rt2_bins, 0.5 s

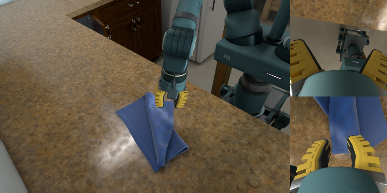R 655 -57 86, 14 -5 -99, 72 -68 14, 33. L 475 278 228, 0 0 -100, 0 -100 0, 87. Camera 974 227 550, -44 -55 -71, -72 69 -9

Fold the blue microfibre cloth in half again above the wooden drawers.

0 91 102 125 125 140 89 162 128 128 128 128 128 128 1
